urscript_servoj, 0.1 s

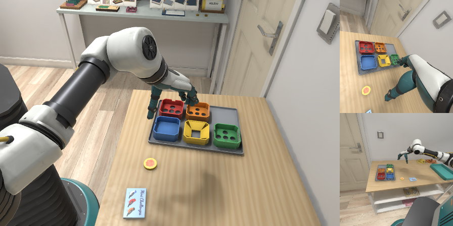R joints 6 76 123 60 -69 35, 454 -406 246, 0 0 -100, 100 0 0, 96, tips 15 -12 123, 21 106 124, 4 106 125, -13 107 122, -28 104 102. Torso joints 340. Base. Camera 148 -763 632, 49 57 -66, 78 -63 4
servoj([0.0981, 1.3277, 2.1523, 1.0413, -1.2104, 0.6049])
rq_move(0)
set_thumb([0.015, -0.012, 0.123])
set_index([0.021, 0.106, 0.124])
set_middle([0.004, 0.106, 0.125])
set_ring([-0.013, 0.107, 0.122])
set_little([-0.028, 0.104, 0.102])
set_torso([0.340])
set_base([0.000, 0.000, 0.0000])

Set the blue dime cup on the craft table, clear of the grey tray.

servoj([0.0989, 1.3261, 2.1536, 1.0398, -1.2118, 0.6056])
set_base([-0.011, -0.032, 0.0711])
